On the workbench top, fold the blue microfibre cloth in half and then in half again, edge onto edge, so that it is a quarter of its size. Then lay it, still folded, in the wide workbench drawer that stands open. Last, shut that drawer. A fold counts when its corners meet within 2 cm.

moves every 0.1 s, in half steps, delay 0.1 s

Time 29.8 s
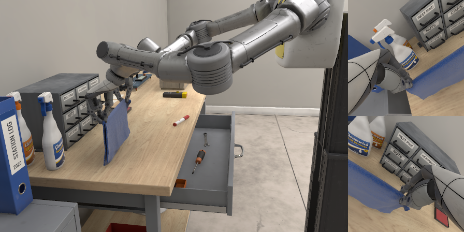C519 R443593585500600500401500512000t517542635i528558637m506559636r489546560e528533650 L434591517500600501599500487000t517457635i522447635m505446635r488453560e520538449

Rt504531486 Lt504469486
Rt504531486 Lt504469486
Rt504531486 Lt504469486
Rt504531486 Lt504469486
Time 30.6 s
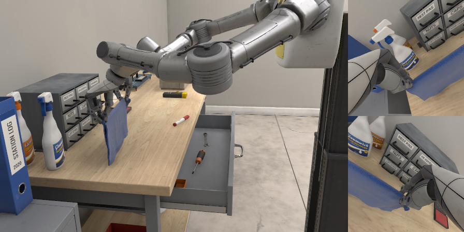C519 R443593585500600500401500512000t517542635i528558637m506559636r489546560e528533650 L434591517500600501599500487000t517457635i522447635m505446635r488453560e520538449

Rt504531486 Lt504469486
Rt504531486 Lt504469486
Rt504531486 Lt504469486
Rt504531486 Lt504469486
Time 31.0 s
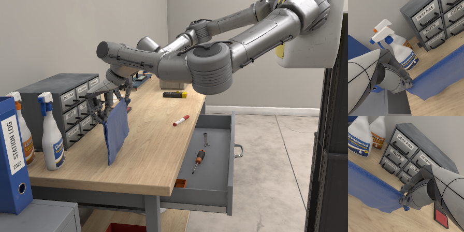C519 R443593585500600500401500512000t517542635i528558637m506559636r489546560e528533650 L434591517500600501599500487000t517457635i522447635m505446635r488453560e520538449

Rt504531486 Lt504469486
Rt504531486 Lt504469486
Rt504531486 Lt504469486
Rt504531486 Lt504469486
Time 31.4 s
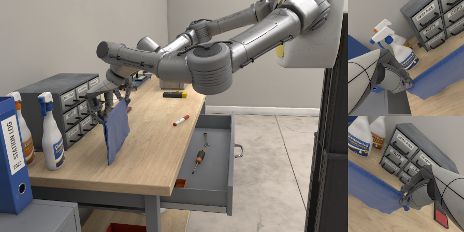C519 R443593585500600500401500512000t517542635i528558637m506559636r489546560e528533650 L434591517500600501599500487000t517457635i522447635m505446635r488453560e520538449

Rt504531486 Lt504469486
Rt504531486 Lt504469486
Rt504531486 Lt504469486
Rt504531486 Lt504469486
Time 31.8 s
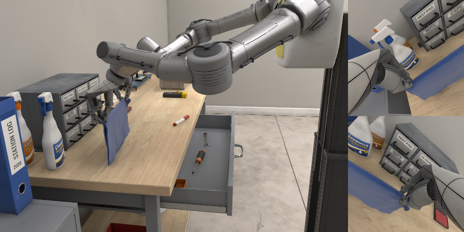C519 R443593585500600500401500512000t517542635i528558637m506559636r489546560e528533650 L434591517500600501599500487000t517457635i522447635m505446635r488453560e520538449

Rt504531486 Lt504469486
Rt504531486 Lt504469486
Rt504531486 Lt504469486
Rt504531486 Lt504469486
Rt504531486 Lt504469486
R507508508t504531486 L507506495t504469486
R512522508t504531486 L512520493t504469486
R524536508t504531486 L524534489t504469486
R539542507t504531486e512524510 L539540485t504469486
R551540505t504531486e517524517 L552538485t504469486
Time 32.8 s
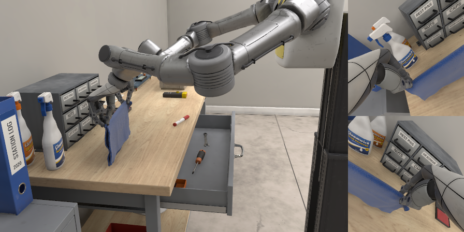C519 R446598585500600500401500512000t517542635i528558637m506559636r489546560e530536651 L437596516500600501599500487000t517457635i522447635m505446635r488453560e523540446

R559534504t504531486e518524519 L560534484t504469486
R563532502t504531486 L563532485t504469486
R561532503t504531486 L563532485t504469486
R558536502t504531486 L559536487t504469486
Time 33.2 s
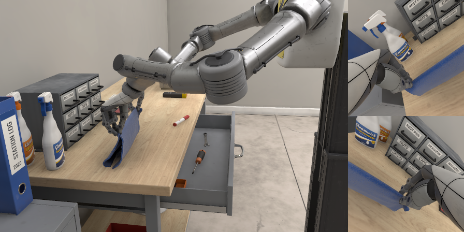C519 R457604583499600500401499512000t517542635i528559637m506559636r489546560e534542655 L449603514499600501599501487000t517456635i522447635m505446635r488453560e529543440

R556540502t504531486 L555542488497498499500t504469486e530524484
R555544503t504531486 L553544487t504469486
R552544502t504531486 L555544486t504469486
R552544502t504531486 L555544486t504469486
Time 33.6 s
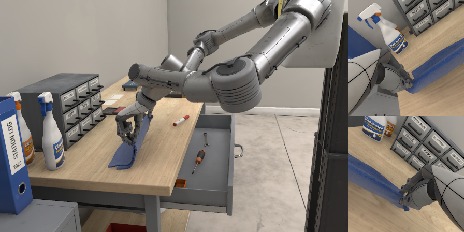C519 R468613582499600500401500512000t517542635i528559637m506559636r489546560e538549657 L461612513500600501599500487000t517456635i522447635m505446635r488453560e536547437

R552544502t504531486e520528508 L553544487t504469486
R553544504t504531486e520528508 L553544487t504469486
R555544503t504531486e522530507 L555544486t504469486
R550538503t504531486 L551540487t504469486
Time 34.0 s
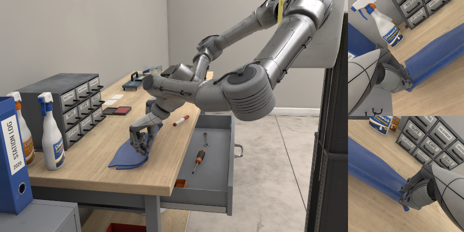C519 R479622581500600500401500512000t517542635i528559637m506559636r489546560e542555658 L472621512500600501599500487000t517456635i522447635m505446635r488453560e542552434

R542530504t504531486 L544532488t504469486
R536524504t504531486 L534522489t504469486
R527518505t504531486 L526516490t504469486
R519512506t504531486 L518512491t504469486
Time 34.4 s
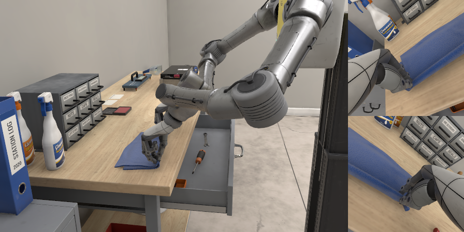C519 R487628580500600500401500512000t517542635i528559637m506559636r489546560e546560658 L480627511500600501599500487000t517456635i522447635m505446635r488453560e547554432

Rt504531486 L510506492t504469486
R505502509t504531486 Lt504469486
Rt504531486 Lt504469486
Rt504531486 Lt504469486
Rt504531486 Lt503474488i499513494m500510493r500501501
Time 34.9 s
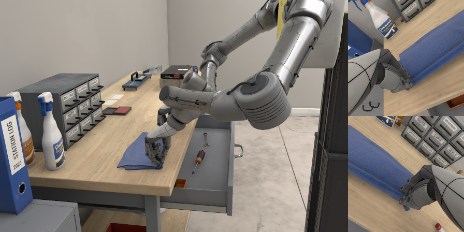C519 R488628580500600500401500512000t517542635i528559637m506559636r489546560e546560658 L481628510500600501599500487000t517456635i522447635m505446635r488453560e547554432

Rt504531486 Lt500493496i502499499m501496498r501502504
Rt504531486 Lt497514499i503479501m502484500r501501506
Rt504531486 Lt496522500i503474500m502479500r501503508
Rt504531486 Lt496523500m501481501r500502507
Rt504531486 Lt498514500i501488499m500487500r500501505
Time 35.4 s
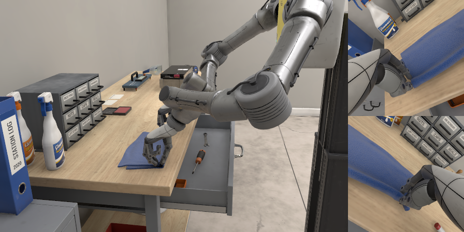C519 R488628581500600500401500513000t517542635i528558636m506559636r489546560e547560659 L481628509500600500599500488033t514474634i525424635m507426635r490457569e547554431

Rt504531486 Li500496500
Rt504531486
Rt504531486
Rt504531486
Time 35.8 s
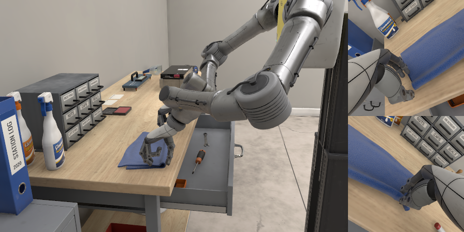C519 R488629581500600500401500513000t517542635i528558636m506559636r489546560e547560659 L481628509500600500599500488044t514480634i526420635m506420635r489456571e547554432

Rt504531486
Rt504531486
Rt504531486
Rt504531486
Rt504531486
Rt504531486
Rt504531486 Le489488500
Rt504531486 Le468462499
Rt504531486 Le451442501
Rt504531486 Le446434505
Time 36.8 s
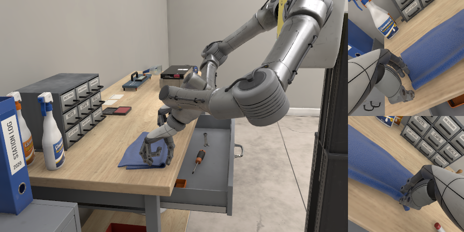C519 R488629581500600500401500513000t517542635i528558636m506559636r489546560e547560659 L481628510500600500599500488044t514480634i526420635m506420635r489456571e542547431

Rt504531486 Le447436511
Rt504531486 Le448438515
Rt504531486 Le449442519
Rt504531486 Le449442523
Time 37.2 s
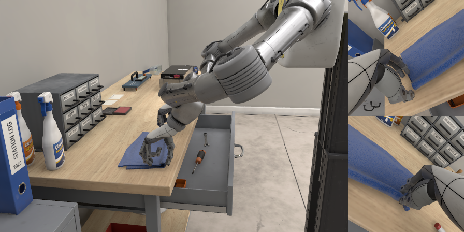C519 R488629581500600500401500513000t517542635i528558636m506559636r489546560e547560659 L481628509500600500599500488044t514480634i526420635m506420635r489456571e532534434

Rt504531486 Le450442527
Rt504531486 L503490501e462450523
Rt504531486 L503478501e477462513
Rt504531486 L501464502500504500500
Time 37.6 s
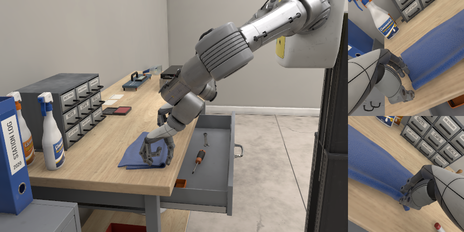C519 R488629581500600500401500513000t517542635i528558636m506559636r489546560e547560659 L481627509500600500599500488044t514480634i526420635m506420635r489456571e524524437

Rt504531486 L495454504500510500500
Rt504531486 L490452508500520500500
Rt504531486 L481462511500530500500
Rt504531486 L476474515499536498500
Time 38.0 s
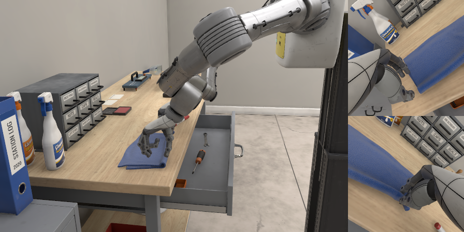C519 R488628580500600500401500513000t517542635i528558636m506559636r489546560e547560659 L479619510499600500597501477044t514480634i526420635m506420635r489456571e524516436

Rt504531486 L473484514499538498500
Rt504531486 L475492514500540500500
Rt504531486 L477498513500540500500
Rt504531486 L478500515502538499500
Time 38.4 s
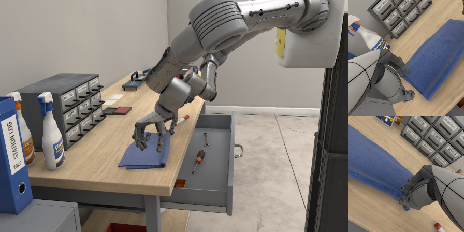C519 R488629581500600500401500513000t517542635i528558636m506559636r489546560e547560659 L473616513500600499587500451044t514480634i525420635m506420635r489456571e520509439

Rt504531486e499500498 L477502517502538499500e451448563
Rt504531486 L477502517502538499500e434426597
Rt504531486 L474502516500538500500
Rt504531486 L471500513499538503500
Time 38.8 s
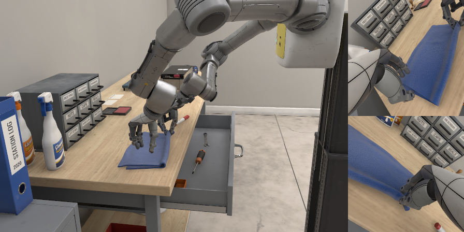C519 R488629580500600500401500513000t517542635i528558636m506559636r489546560e547560659 L468617516500600501570500429044t514480634i525420635m506420635r489456571e509496456

Rt504531486 L472498510499538503500
Rt504531486 L478500510499538498500e463478608
Rt504531486 L479502512499538498500e474502580
Rt504531486 L480504514497538499500e480516565
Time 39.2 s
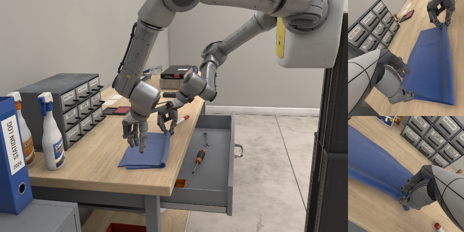C519 R488628581500600500401500513000t517542635i528558636m506559636r489546560e547560659 L462618518500600501547501412044t514480634i525420635m506420635r489456571e501490477

Rt504531486 L477506513498538501500e483520564
Rt504531486 L476504515498538501500e485528557
Rt504531486 L478504515498538501500e485536552
Rt504531486 L478504515500538500500
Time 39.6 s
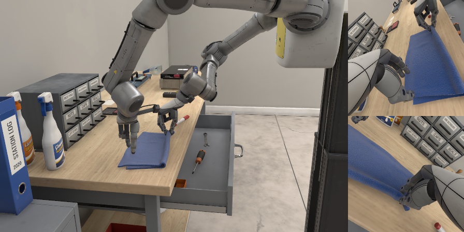C519 R488629581500600500401500513000t517542635i528558636m506559636r489546560e547560659 L456619521500600500520500402044t514480634i525420635m506420635r489456571e498494487

Rt504531486 L476502515500538500500
Rt504531486 L479502512498534501500
Rt504531486 L482502509498528501500
Rt504531486 L488500507500522500500
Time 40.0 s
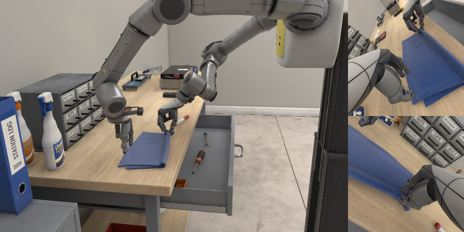C519 R488629581500600500401500513000t517542635i528558636m506559636r489546560e547560659 L450620524500600500492500400044t514480634i525420635m506420635r489456571e497501495

Rt504531486 L491500505500516500500
Rt504531486 L496500506501510502500
Rt504531486
Rt504531486
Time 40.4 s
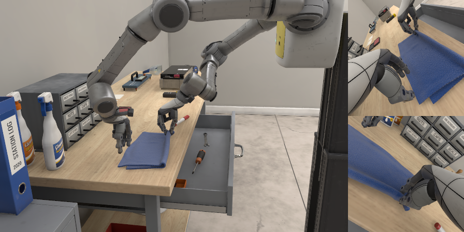C519 R488629581500600500401500513000t517542635i528558636m506559636r489546560e547560659 L449620525500600500483500401044t514480634i525420635m506420635r489456571e496505497

Rt504531486 L503496501500500500500
Rt504531486
Rt504531486
Rt503528488i494486494m500488494 L504498500
Rt500510495i497499498m500500497r500499504
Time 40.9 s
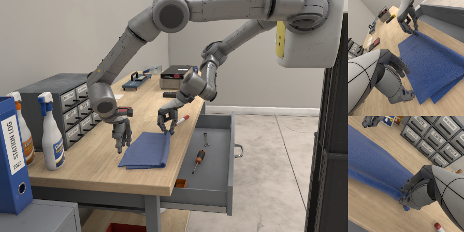C519 R488629581500600500401500513000t517542635i528558637m506559636r489546560e547560659 L449620525500600500483500401044t514480634i525420635m506420635r489456571e496505497

Rt498488499i498515500m500515500r500499506
Rt496478500i499518500m500521500r500496508
Rt496475500i499518499m500520500r500498508
Rt498485500i499512499m500510500
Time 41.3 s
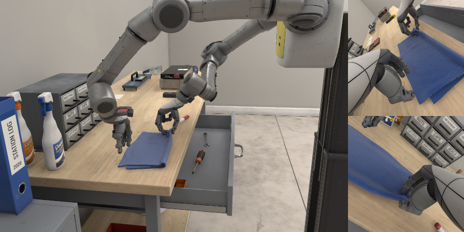C519 R488629581500600500401500513041t514521634i526578636m507581635r489543570e547560659 L449620525500600500483500401044t514480634i525420635m506420635r489456571e496505497

Rt499496499i500505499
Rt500501500m500499500
hold
hold
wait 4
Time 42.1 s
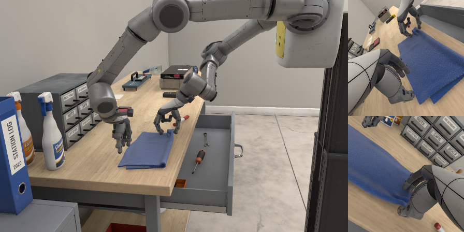C519 R488629581500600500401500513044t514521634i526581635m507581635r489543571e547560659 L449620525500600500483500401044t514480634i525420635m506420635r489456571e496505497

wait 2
R503492501
R503480501
R500466500500498500500e488478507
R496452500500492500500e481466513
R491450499500482500500e481460518
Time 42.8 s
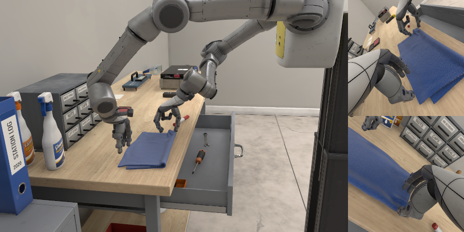C519 R488624581500600500401500512044t514521634i526581635m507581635r489543571e545556660 L449620525500600500483500401044t514480634i525420635m506420635r489456571e496505497

R485458499500472500500e484458521
R478470499500466500500e487458522
R477482500500464500500e488460519
R477490500498464501500e489462515
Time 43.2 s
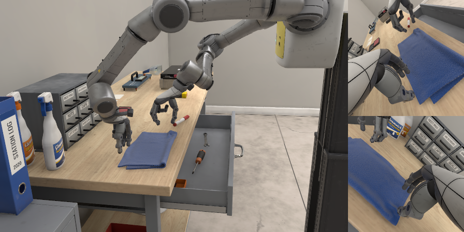C519 R483616580500600501401500487044t514521634i526581635m507581635r489543571e542548665 L449620525500600500483500401044t514480634i525420635m506420635r489456571e496505497

R477496500497464499500e492468514
R477500500500462500500e490470508
R476502498500462500500e486468503
R476502498498464501500
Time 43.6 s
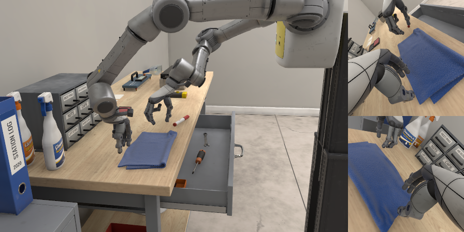C519 R479616580500600501407500464044t514521634i526581635m507581635r489543571e539541667 L449620525500600500483500401044t514480634i525420635m506420635r489456571e496505497

R477504500498464501500
R477504500500464500500
R477504500500464500500
R478504498497462499500
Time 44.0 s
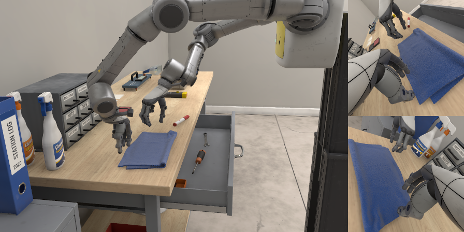C519 R472617579500600501421500438044t514521634i526581635m507581635r489543571e536534665 L449620525500600500483500401044t514480634i525420635m506420635r489456571e496505497

R478504499497462499500
R478504498500464500500
R478504498500464500500e450418435
R483506494499464498500e439394399
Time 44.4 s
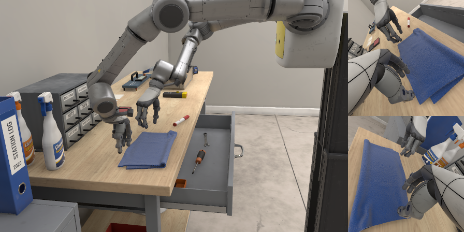C519 R468619579500600500439500421044t514521634i526581635m507581635r489543571e528521657 L449620525500600500483500401044t514480634i525420635m506420635r489456571e496505497

R482506496498468501500e438376357
R475498501500470504500e446398328
R467490504501468504500e470452368
R481494501502464499500
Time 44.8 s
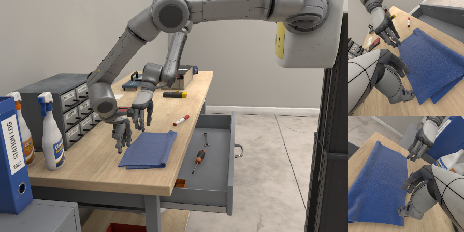C519 R462620578498600499460498409044t514521634i526581635m507581635r489543571e519502631 L449620525500600500483500401044t514480634i525420635m506420635r489456571e496505497

R493506505503470497500e498546477
R495508504501476497500e501558497
R496506506499484498500e503552501
R498504501499490498500
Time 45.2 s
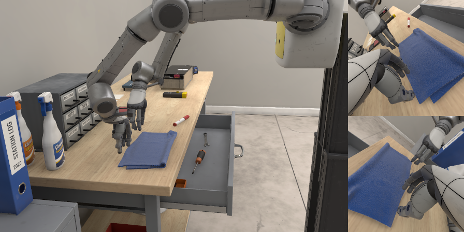C519 R458620578500600500481500402044t514521634i526581635m507581635r489543571e519509629 L449620525500600500483500401044t514480634i525420635m506420635r489456571e496504497

R500500500500494500500
hold
hold
hold
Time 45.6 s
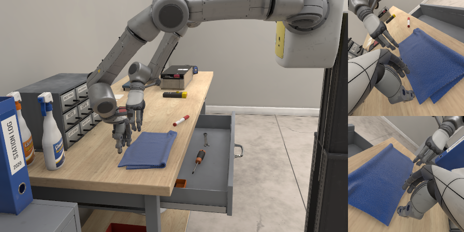C519 R458620578500600500484500401044t514521634i526581635m507581635r489543571e519511628 L449620524500600500483500401044t514480634i525420635m506420635r489456571e496504497

hold
hold
R505498502
hold
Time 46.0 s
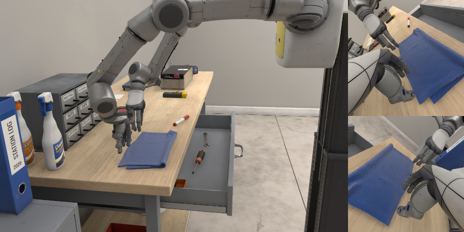C519 R458621578500600500483500401044t514521634i526581635m507581635r489543571e519511628 L449620525500600500483500401044t514480634i525420635m506420635r489456571e496505497

R505498502
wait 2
R505512502e503532501 L505512502
R506526500e507550506 L507526506
R507538502e508562504 L507538508
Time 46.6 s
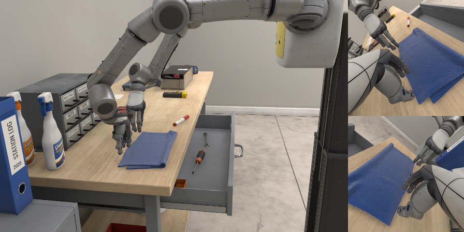C519 R458623578500600500483500401044t514521634i526581635m507581635r489543571e519515629 L449623525500600500483500401044t514480634i525420635m506420635r489456571e496507497

R505540502e510564498 L507540506
R504536500e511560494 L508536504
R504526500e510548492 L504526500
R504516500e509540495 L504516500
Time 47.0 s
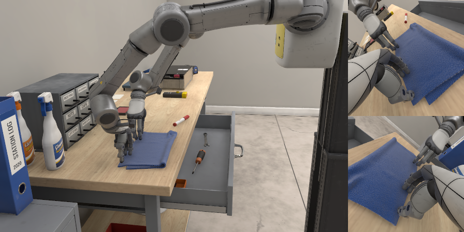C519 R458631578500600500483500401044t514521634i526581635m507581635r489543571e521524630 L450631526500600500483500401044t514480634i525420635m506420635r489456571e497515499

R505510502 L504510500
hold
R503508503 L503504501
Lt500499500m501499501
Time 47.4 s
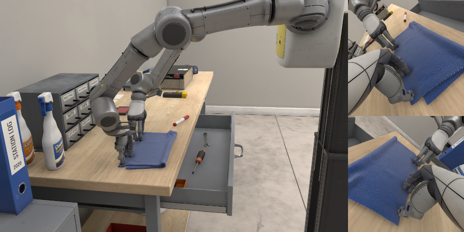C519 R458632578500600500483500401044t514520634i526581635m507581635r489543571e521527630 L450632526500600500483500401044t514480634i525420635m506420635r489456571e497517499

hold
Rt500502500i500499501m500499501 L503504501t500498500i500501500m500500501
R504508500t501505500i500496500m500496500 L503504503t501495500i500504500m500504500
R503508497i500495500m500495500 L504504505m500505500
R503508497t501505500i500495500m500495500e507524495 L505504507i500504500
